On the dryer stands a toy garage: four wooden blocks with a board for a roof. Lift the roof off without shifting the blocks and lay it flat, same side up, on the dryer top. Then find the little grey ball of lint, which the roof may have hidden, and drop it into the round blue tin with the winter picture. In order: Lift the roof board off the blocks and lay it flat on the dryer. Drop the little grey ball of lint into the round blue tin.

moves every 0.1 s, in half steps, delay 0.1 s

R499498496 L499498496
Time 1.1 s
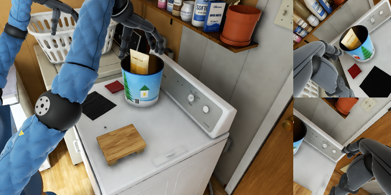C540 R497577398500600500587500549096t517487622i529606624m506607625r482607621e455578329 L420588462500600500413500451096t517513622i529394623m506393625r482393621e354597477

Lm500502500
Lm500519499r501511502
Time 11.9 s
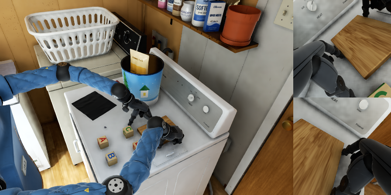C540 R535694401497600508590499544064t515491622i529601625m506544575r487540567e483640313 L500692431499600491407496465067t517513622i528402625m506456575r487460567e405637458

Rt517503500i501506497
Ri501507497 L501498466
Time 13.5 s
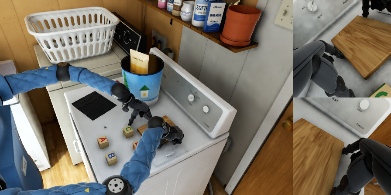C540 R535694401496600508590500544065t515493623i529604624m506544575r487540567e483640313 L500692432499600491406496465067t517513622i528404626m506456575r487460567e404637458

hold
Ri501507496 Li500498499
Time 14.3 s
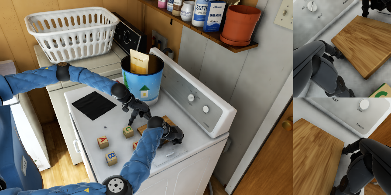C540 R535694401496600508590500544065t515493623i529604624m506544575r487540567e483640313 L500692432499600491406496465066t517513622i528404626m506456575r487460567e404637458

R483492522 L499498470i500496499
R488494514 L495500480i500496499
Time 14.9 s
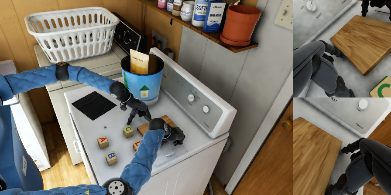C540 R536694399496599509589500545066t528493623i529607623m506544575r487540567e484640311 L498693433499599490405496469069t517513622i528400625m506456575r487460567e402638460

R509492483t499501500i500495502 L490490521i500498499e490494510
R503480492t491497501 L494476508i500496499e496490504
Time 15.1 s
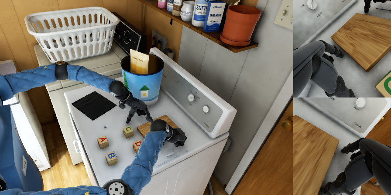C540 R537694397496599510590500544064t532494623i529605624m506544575r487540567e484640310 L497693436499599489405496471069t517513622i528400625m506456575r487460567e400638462

R499462496t489497500 L494456500i500496499e501480501
R497440500t489497500i500499500 L493426498i500497500
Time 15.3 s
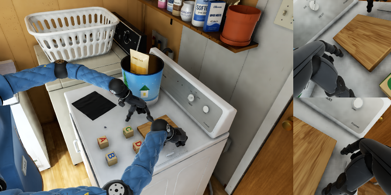C540 R538692397496599510590499544063t529493623i529603625m506544575r487540567e484639309 L497691437499599489404496471070t517513622i529398624m506456575r487460567e400637463

R493422504t493499500 L472420494t500495501i499509501
R487410512 L434440483504502499500t500490502
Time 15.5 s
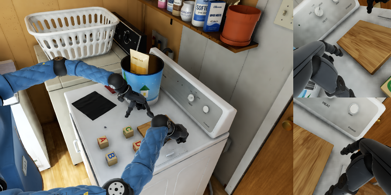C540 R538687397496599510590499544065t521491623i529602625m506544575r487540567e484637309 L496684437499599489404496471071t517513622i529395624m506456575r487460567e399633464

R480412519 L406470479507504499500t500491503i499513503m500500499r500500499
R475424526 L394494476508504500500t500496501i500501500m500501500r500500499e445488541
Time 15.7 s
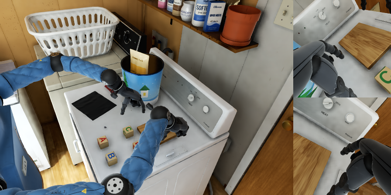C540 R536675399496599510590499544065t517490623i529601625m506544575r487540567e484632310 L487676434500600492404497472059t517506623i528405625m506456575r487460567e395630467

R478446526 L390510475508502500500t500493500i500505499r500500499e444494537
R484464521 L389514473508504500500t500491496i500506494r500500501e445500533
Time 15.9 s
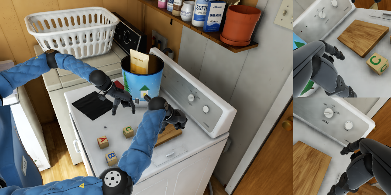C540 R534667402496599510590499544065t517491623i529601625m506544575r487540567e484628312 L476677432500600495404499473055t517504624i528407626m506456575r487460566e389628472

R490480510 L400522474507504502500t500491494i499509490r500500501e456508526
L420534480504502502500t500490488i499511485m500499500e467516518
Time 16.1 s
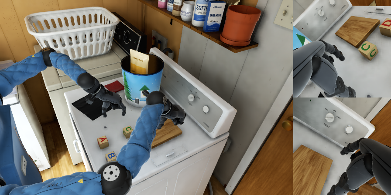C540 R533665404496599510590499544065t517491623i529601625m506544575r487540567e483626315 L467678430501600497403500474048t517498624i527411624m506457575r487460566e382628476

L447538485504502502500t500489486i499511488
L473534492t500489490i499511494
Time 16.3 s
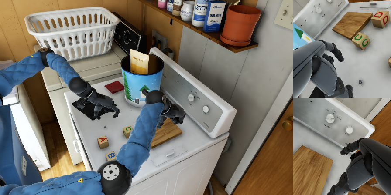C540 R532664404496599510590499544065t517491623i529601625m506544575r487540567e483625315 L457682427501600500403501475035t517490616i527421613m506456575r487460567e378630478

R497498497 L489526497t500490494i499510498
Lt500490499i500505500
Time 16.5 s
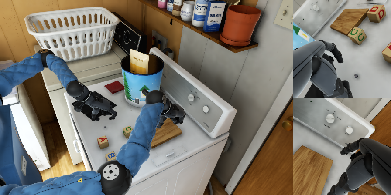C540 R532664404496599510590499544065t517491623i529601625m506544575r487540567e483625315 L455686427500600501403500476025t517483609i526427609m506456575r487460567e377632479

R497496497 Lt500491500i500505500
Lt500498499i499504498m500500499r500500499
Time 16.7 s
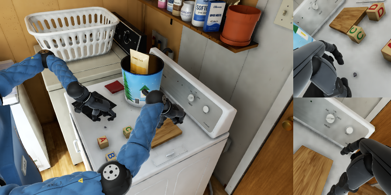C540 R532664404496599510590499544065t517491623i529601625m506544575r487540567e483625315 L455687427500600501403500476018t517477608i526431609m506456575r487460567e377632479

Lt501493497i499512495m500500497r500500497
Lt500502499i500502500m500501500r500500499
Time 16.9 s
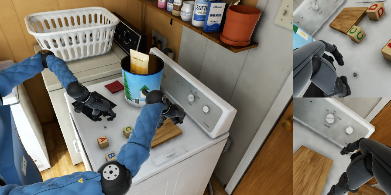C540 R532664404496599510590499544065t517491623i529601625m506544575r487540567e483625315 L455687427500600501403500476013t517475607i526434608m506456574r487460567e377632479

Lt500499501m500500501r500500501
R499498496 L500498497t500497500i500501501m500500501r500500501
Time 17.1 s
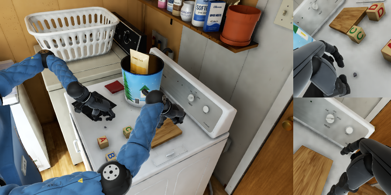C540 R532664404496599510590499544065t517491623i529601625m506544575r487540567e483625315 L455687427500600501403500476010t518473606i525438607m506456574r487460565e377632479

Lt501488496i499510495m500500497r500500497
Lt500499500i500499500m500500501r500500501
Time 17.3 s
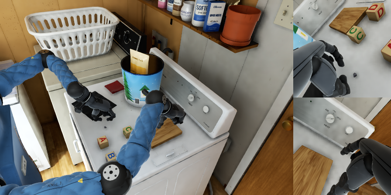C540 R532664404496599510590499544065t517491623i529601625m506544575r487540567e483625315 L455687427500600501403500476008t518471607i525438608m506456574r487460566e377632479

Lt499504501i500494502m500500501r500500501
hold
